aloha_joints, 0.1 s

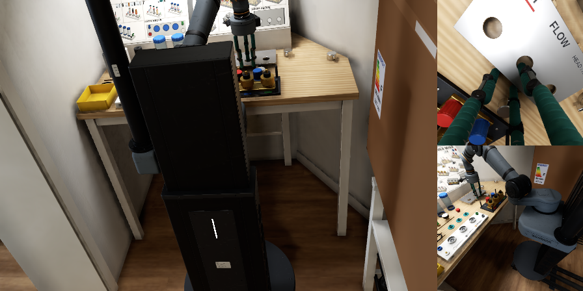R joints -23 39 52 70 -19 69 55, 650 -69 850, 0 0 -100, 100 0 0, 41. Torso joints 712. Base. Camera -930 -234 1632, 78 18 -60, 11 -98 -15
[-0.394, 0.676, 0.906, 1.218, -0.330, 1.197, 0.958, 0.32, 0.712, 0.000, 0.000, 0.000]

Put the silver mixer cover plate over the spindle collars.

[-0.391, 0.675, 0.894, 1.220, -0.334, 1.208, 0.953, 0.23, 0.712, 0.000, 0.000, 0.000]
